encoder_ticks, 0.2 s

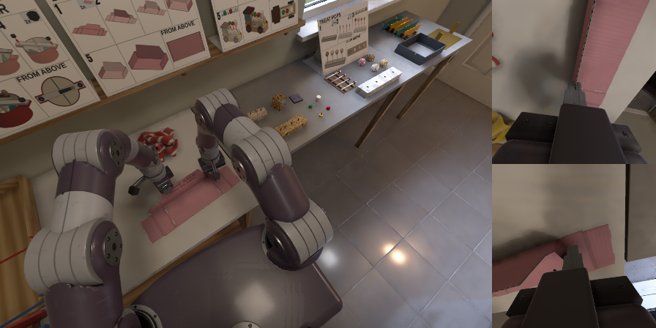R joints -4 57 27 76 0 20 5, 482 -164 34, 0 0 -100, -2 -100 0, 0. L joints -20 55 15 82 0 27 -61, 479 33 90, 0 0 -100, -99 -15 0, 1. Torso joints 805. Base. Camera 2 -36 867, 46 -27 -84, -51 -86 0
2008,2692,2351,2918,2047,2277,2104,0,1817,2677,2222,2984,2051,2357,1352,1,805,0,0,2048

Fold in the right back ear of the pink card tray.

1965,2665,2373,2956,2047,2248,2146,0,1816,2686,2223,2979,2050,2353,1353,0,805,0,0,2048
